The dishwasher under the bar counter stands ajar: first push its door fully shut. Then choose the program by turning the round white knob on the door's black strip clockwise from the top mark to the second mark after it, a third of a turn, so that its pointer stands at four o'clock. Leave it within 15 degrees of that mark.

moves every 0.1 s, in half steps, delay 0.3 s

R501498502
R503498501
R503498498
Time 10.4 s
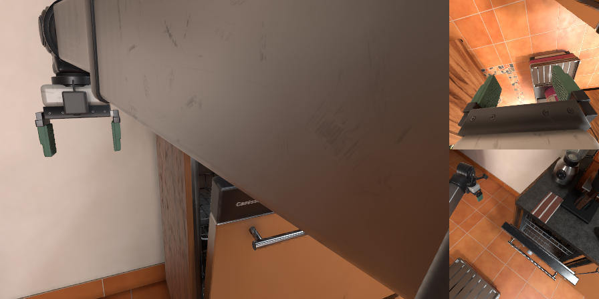C511 R440521362500600500593500537094e456478343

R508498497502502503500
R512500497
R519500497503504505500
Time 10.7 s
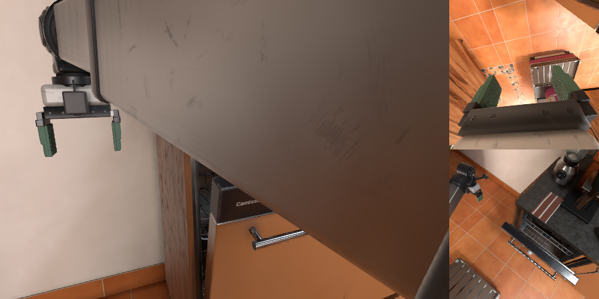C511 R440521362500600500593500537094e456478343

R522500498504504507500
R528498496507504507500
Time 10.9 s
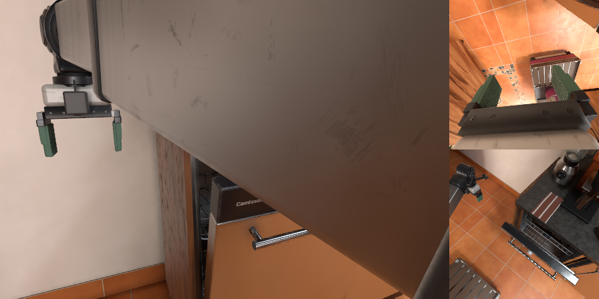C511 R441521361499600501593501536094e457478342

R532498494508506509500
R536498493509506511500
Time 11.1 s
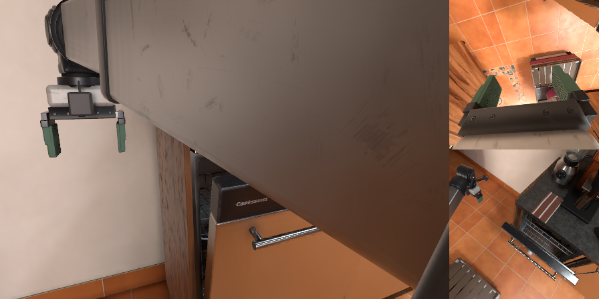C511 R444521361496600503594502535094e461478341

R542500495508506512500
R547502496508508512500
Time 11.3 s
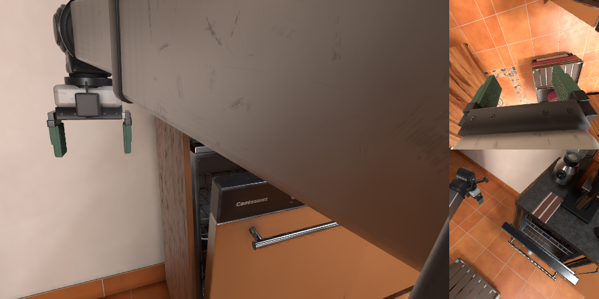C511 R448521360493600506595505532094e465478338

R551504498510510512491
R557506499511510514500
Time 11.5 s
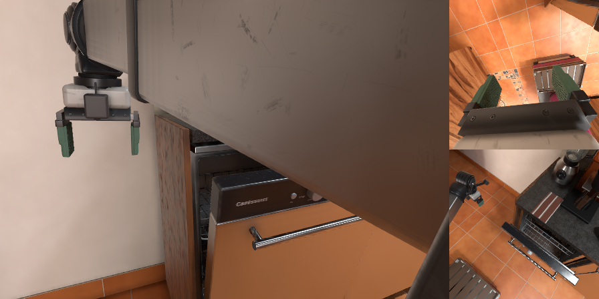C511 R451521360490599509595507531094e471479336

R567508500511508514481
R575508502513510516500
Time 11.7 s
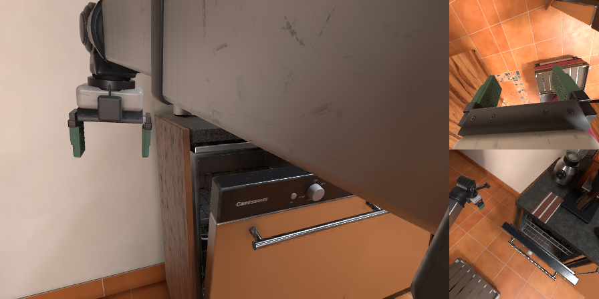C511 R456522359486598512595510528094e477480333

R579508504513510516491
R581512507514510517500
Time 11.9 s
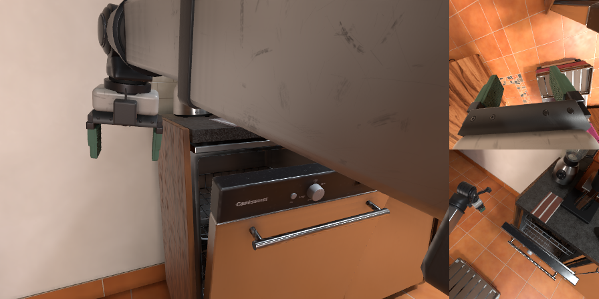C511 R465523359480596518596515525075e485481331

R584514512515512516490
R588516515515512516500
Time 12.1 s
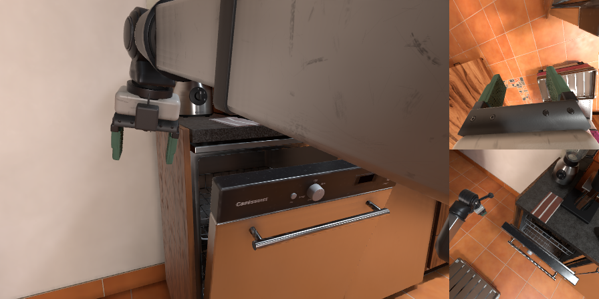C511 R471524360476595522596519523066e495483328

R592518517515512519491
R596520517515512519500
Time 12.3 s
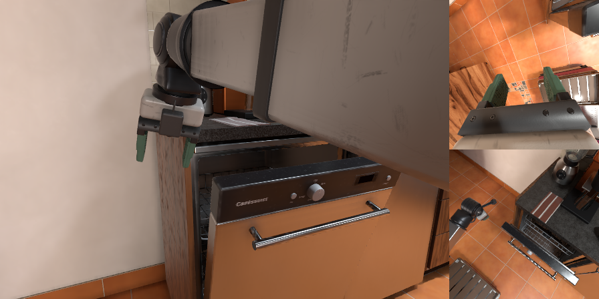C511 R482526361470591529595525519056e505486326

R600522514516514518491
R601526516517514520500
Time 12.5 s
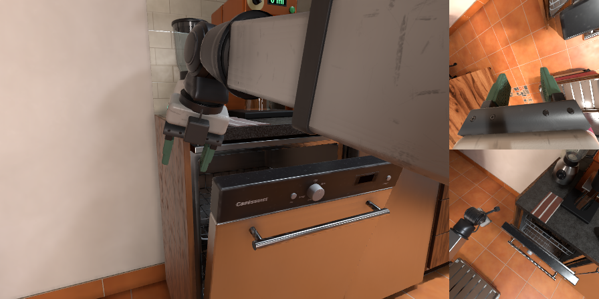C511 R489528362466588534594529518047e516490324

R603526519517512520490
R604528526517512520500
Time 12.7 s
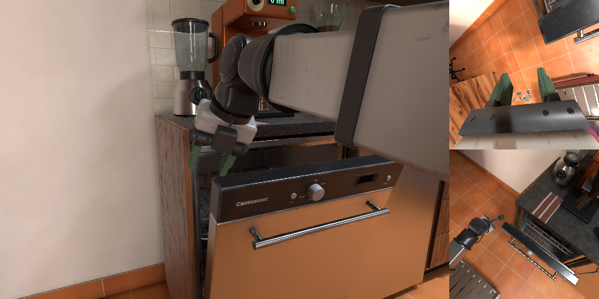C511 R499530364462583540593535515038e526494322

R605532530515514519491
R603534534515514519500
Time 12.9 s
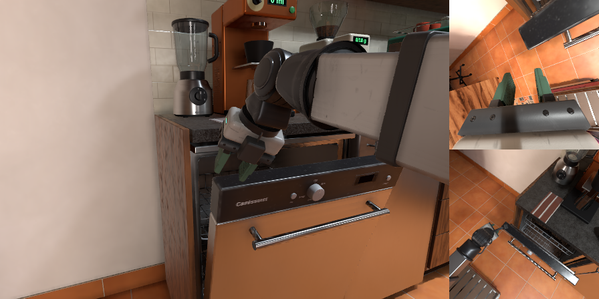C511 R510533366458578547590541513028e537499320

R598532534517514520491
R594530532517514520500
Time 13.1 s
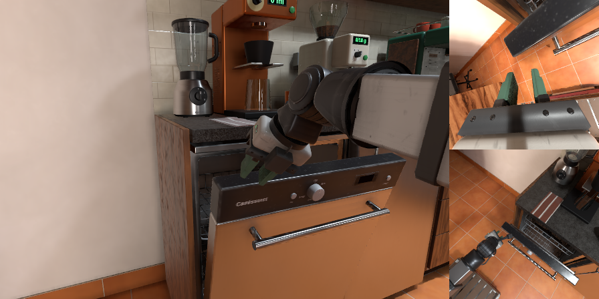C511 R521537369455572553588547511019e548504319

R592528529515514519490
R589528531515512519500
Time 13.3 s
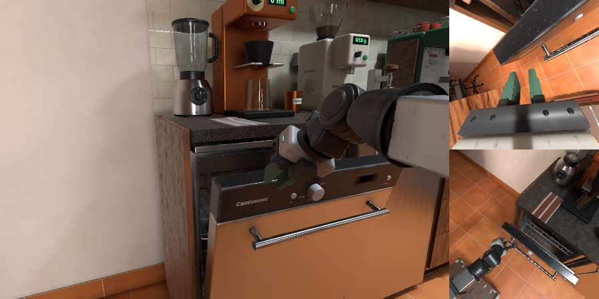C511 R531540372453565559585552510010e558510319

R588526536516512518500
R580524539516514518500
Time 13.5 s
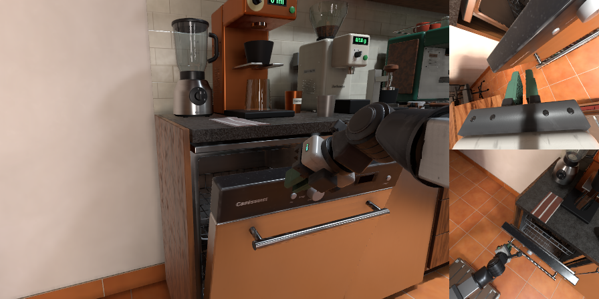C511 R541543375451558565581558509000e567515319

R569526541515514519500
R561526539515512519500
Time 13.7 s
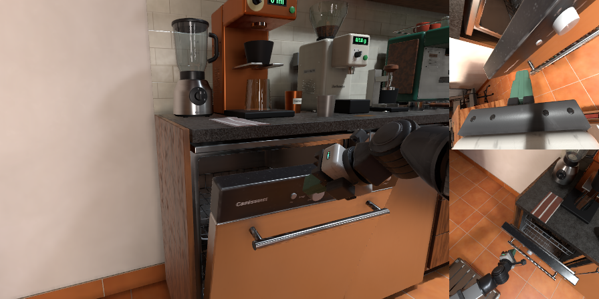C511 R550546379450551570577563510000e575521320

R558524539514512517500
R553522537514512517500
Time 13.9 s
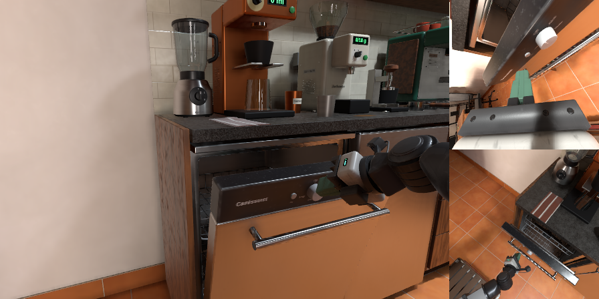C511 R557549383450543575573568509000e581526322

R547518536514512517500
R542516535513512516500
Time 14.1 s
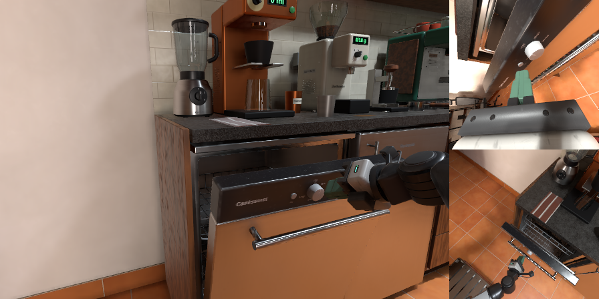C511 R564552387451536579569572510000e586532324

R538518533511510514500
R532518532511510514500
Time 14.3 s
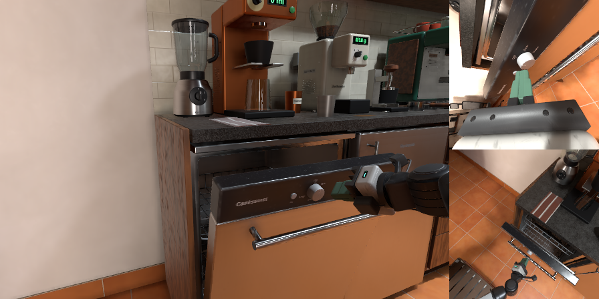C511 R570554391452527584563577511000e590536326

R525514531511510514500
R517512530511508514500
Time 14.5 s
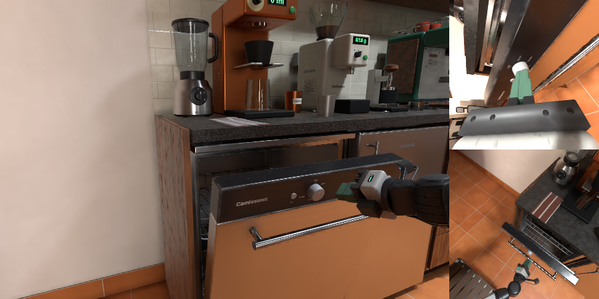C511 R574557395454521586560579512000e592541328

R513508527510508512500
R511506524509508511500
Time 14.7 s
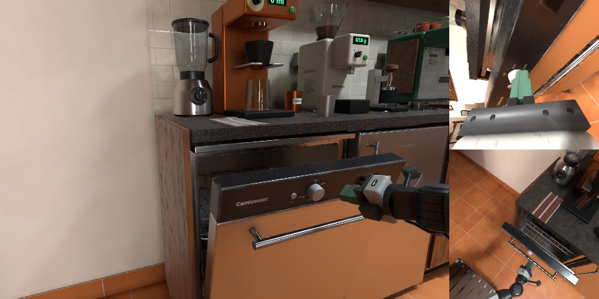C511 R576558397456517588557581513000e594545331

R507504522508508509500
R506502520508506509500
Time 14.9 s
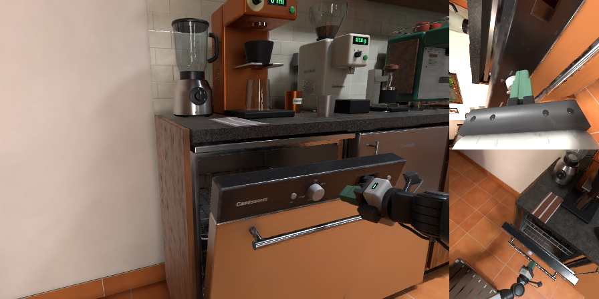C511 R577559400458511590553583515000e595548333

R502502518507504507500
R500502514504504507500
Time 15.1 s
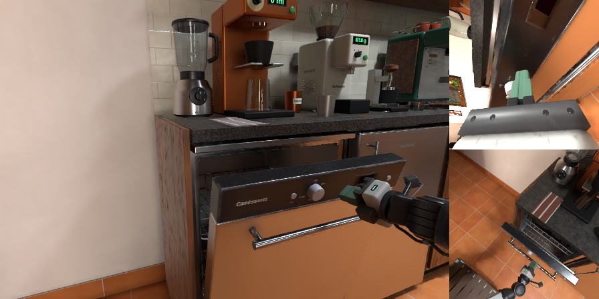C511 R578560402460507591551585516000e595550334

R500502512503504505500
R501500509502502503500
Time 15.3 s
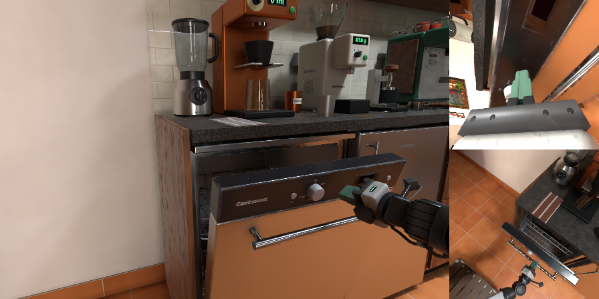C511 R578560405461503592548586518000e594552336

R499500506502502503500
R498498504
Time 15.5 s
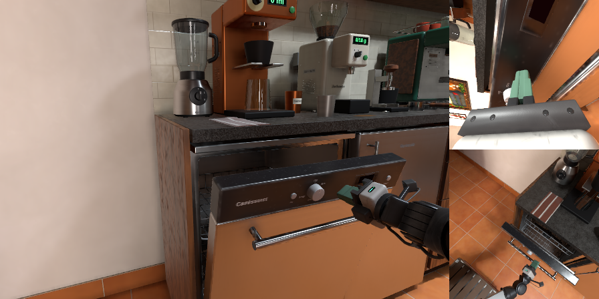C511 R578560405462502593547586518000e594553337

hold
hold
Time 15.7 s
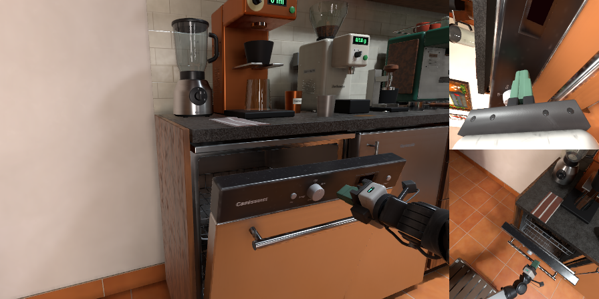C511 R578560406463500593546587518000e594554338

hold
hold
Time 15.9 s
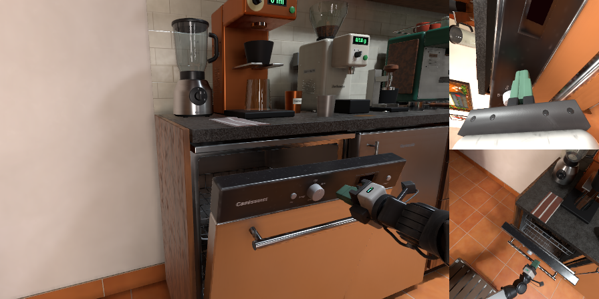C511 R578560406463500593546587518000e593554338

R499498503
R499496506
R497496509
R495494510
R493494514
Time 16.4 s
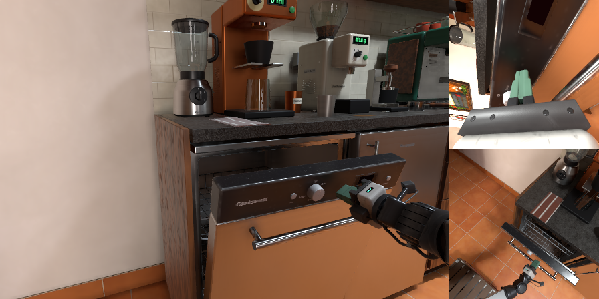C511 R578560407463500593546587518000e593554338

R492492517
R493492519
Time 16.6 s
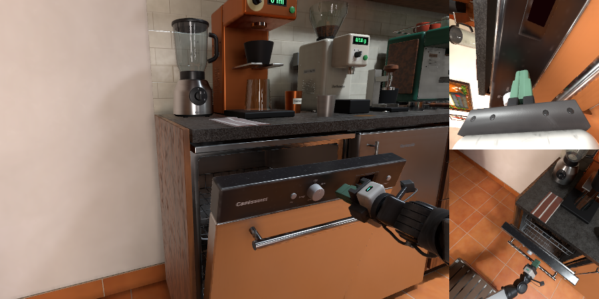C511 R578560408463500593546587518000e593554339

R493490519
R490488525
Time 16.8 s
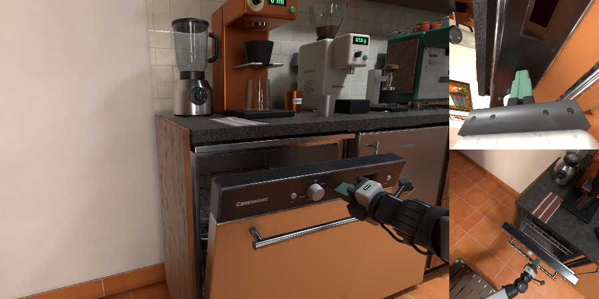C511 R577559409463500593546587518000e592553341

R489488531
R488486534
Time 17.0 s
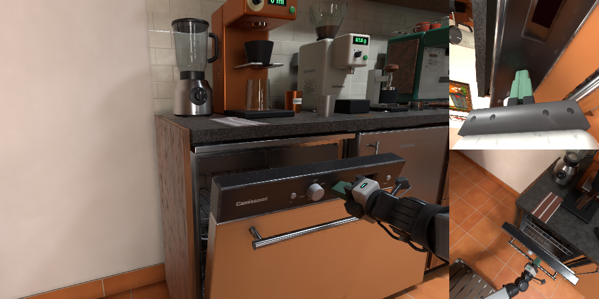C511 R577559410463500593546587518000e592553342

R488488534
R488488536
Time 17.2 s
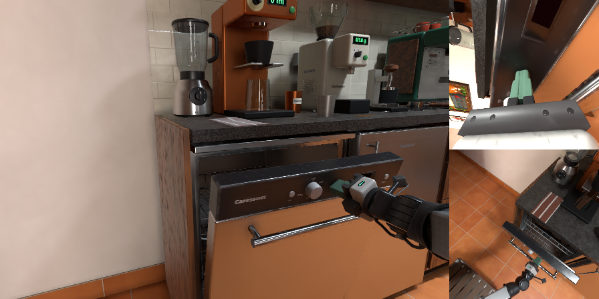C511 R575558413463500593546587518000e591552345

R488488536
R489488538
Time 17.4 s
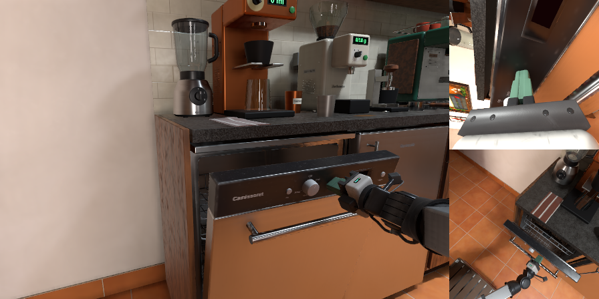C511 R575557416463500593546587518000e590551348

R489488535
R488486536
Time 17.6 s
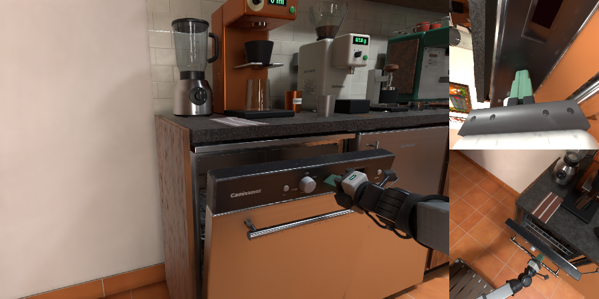C511 R573556419463500593546587518000e589551351

R488486536
R488486536
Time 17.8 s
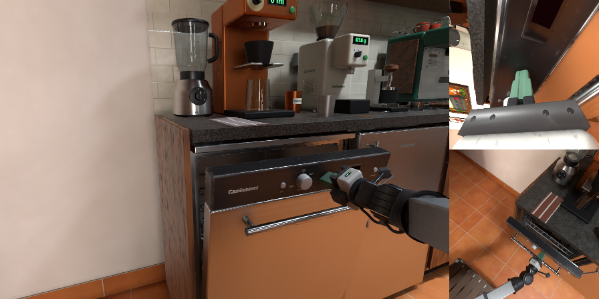C511 R572555422463500593546587518000e588550354

R488486536
R487486539
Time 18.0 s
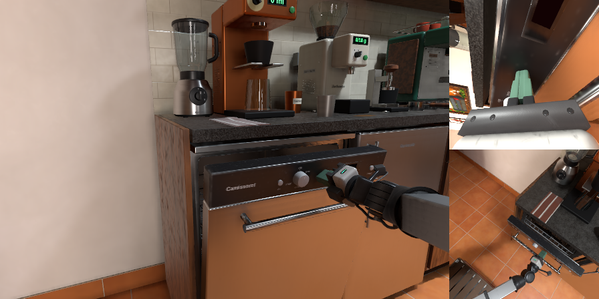C511 R571555425463500593546587518000e587549357

R484488539
R486490537
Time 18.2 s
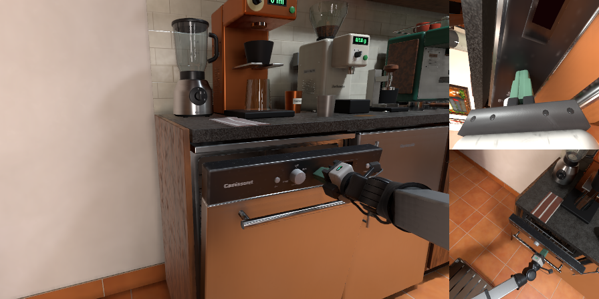C511 R570554428463500593546587518000e586548360

R485492536
R485494536
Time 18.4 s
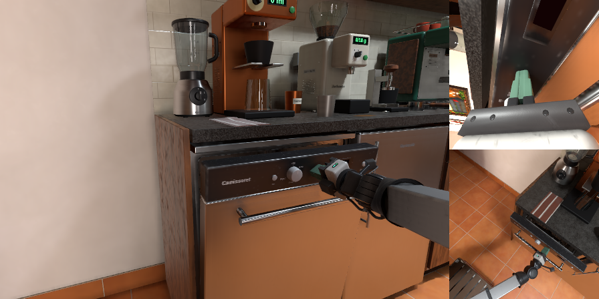C511 R568553432463500593546587518000e585548364

R484494534
R484494534
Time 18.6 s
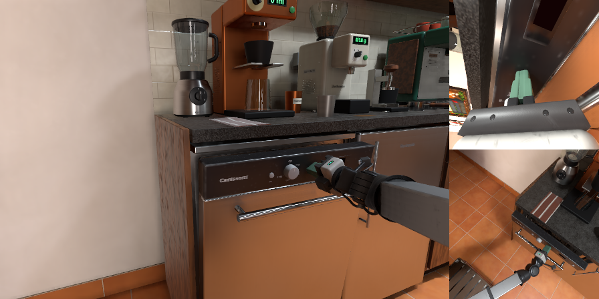C511 R567552436463500593546587518000e583547367

R485494531
R486494530
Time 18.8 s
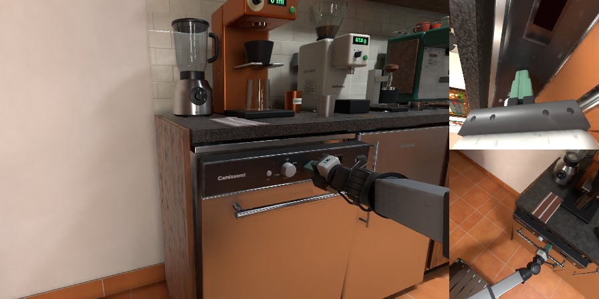C511 R565552440464500593546587518000e582547370

R487496528
R488496526
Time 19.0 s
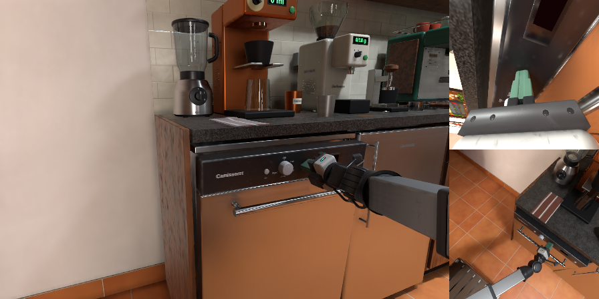C511 R564551442464500593546587518000e581547374

R491496523
R491496520
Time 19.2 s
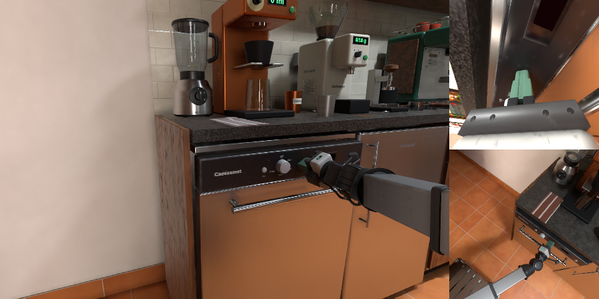C511 R563551445463500593546587518000e580547376

R495496518
R496496517
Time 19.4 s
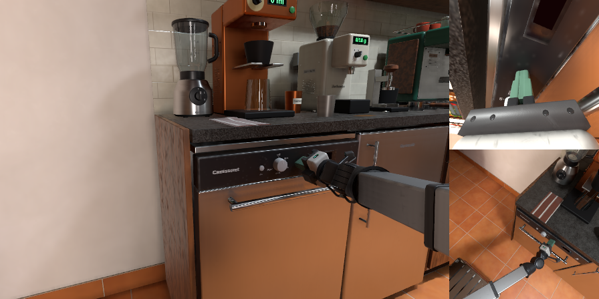C511 R562551448463500593546587518000e579546379

R497496514
R496498512
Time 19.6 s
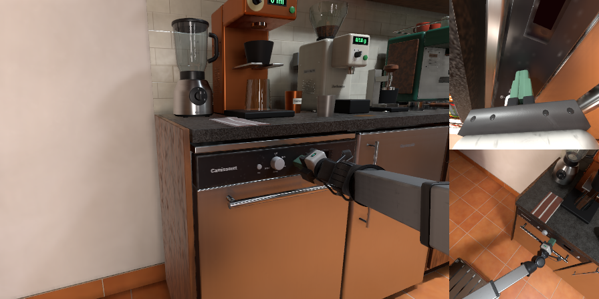C511 R561550450463500593546587518000e579546381

R494498513
R493498514
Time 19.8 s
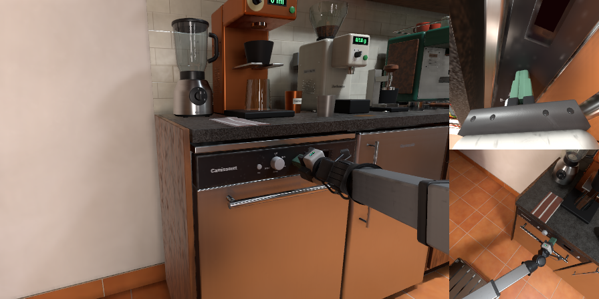C511 R561550451463500593546587518000e579546381

hold
hold
R495496510
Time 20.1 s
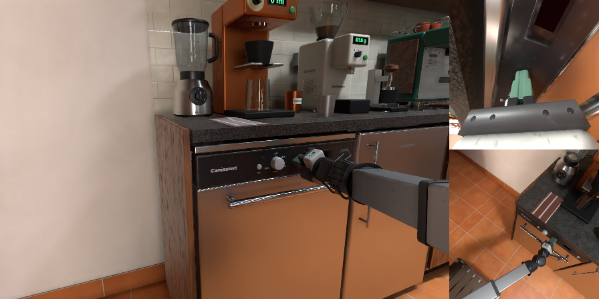C511 R561550451463500593546587518000e579546381

R496496505
R499496498
R500498488
R502500477
R501500468500500500514
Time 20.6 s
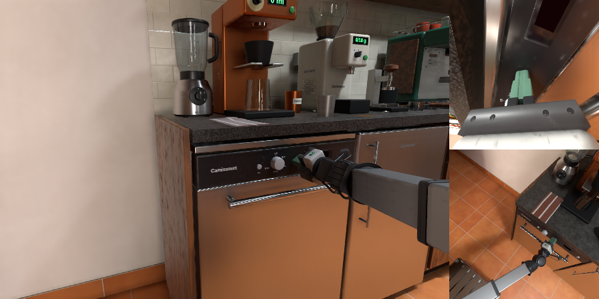C511 R561550451463500593546587518000e578546381

R496498464500500500512
R492498465500500500523
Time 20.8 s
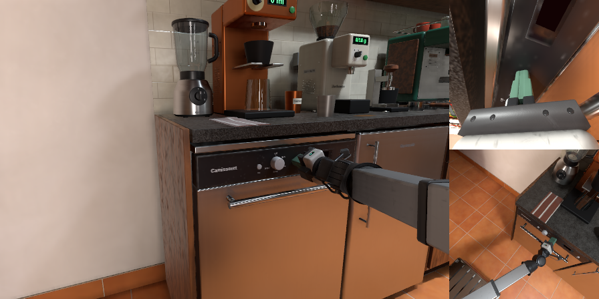C511 R561550449463500593546587518000e579546379

R487500468
R483500470500500500514
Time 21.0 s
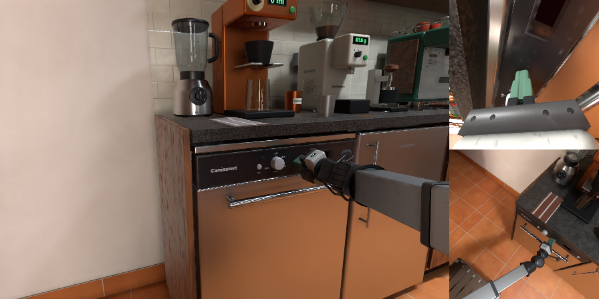C511 R561550446463500593546587518000e578546376

R477500472
R473498477500500500512
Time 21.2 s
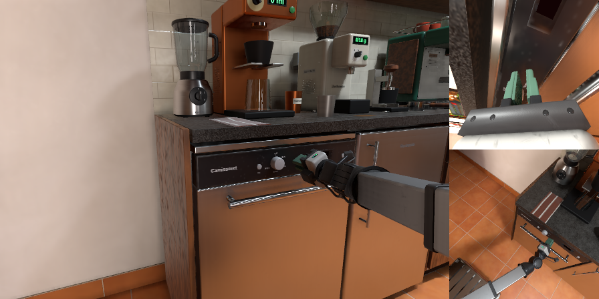C511 R560550441463500593546587518023e577546372

R468498483
R466500488500500500511
